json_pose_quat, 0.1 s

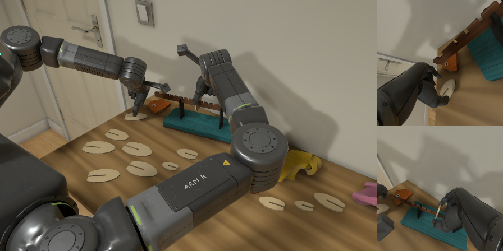R 662 -25 121, -7 41 -91, 99 17 0, 24, tips 15 19 124, 15 73 126, 6 43 71, -9 40 63, -21 39 57. L 596 193 42, -13 28 -95, -91 -41 0, 35, tips 15 -12 125, 15 -81 125, 6 -44 73, -10 -41 65, -21 -39 59. Base. Camera -17 -486 604, 65 49 -59, 58 -82 -4
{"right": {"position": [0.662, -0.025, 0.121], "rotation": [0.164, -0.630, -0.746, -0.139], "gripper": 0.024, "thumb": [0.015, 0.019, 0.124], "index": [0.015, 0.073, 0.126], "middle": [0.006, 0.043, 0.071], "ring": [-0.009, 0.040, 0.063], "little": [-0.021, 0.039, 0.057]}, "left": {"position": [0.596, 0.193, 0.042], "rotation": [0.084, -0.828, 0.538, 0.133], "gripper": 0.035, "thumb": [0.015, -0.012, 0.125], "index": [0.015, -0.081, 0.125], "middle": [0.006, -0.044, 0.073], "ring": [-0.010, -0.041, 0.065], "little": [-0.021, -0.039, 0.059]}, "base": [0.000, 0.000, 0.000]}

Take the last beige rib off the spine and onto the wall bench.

{"right": {"position": [0.659, -0.025, 0.160], "rotation": [0.160, -0.630, -0.747, -0.137], "gripper": 0.009, "thumb": [0.015, 0.022, 0.123], "index": [0.016, 0.068, 0.125], "middle": [0.006, 0.043, 0.070], "ring": [-0.010, 0.041, 0.061], "little": [-0.021, 0.040, 0.056]}, "left": {"position": [0.602, 0.179, 0.085], "rotation": [0.068, -0.827, 0.548, 0.106], "gripper": 0.019, "thumb": [0.015, -0.024, 0.125], "index": [0.015, -0.069, 0.125], "middle": [0.006, -0.044, 0.074], "ring": [-0.010, -0.040, 0.066], "little": [-0.021, -0.039, 0.060]}}
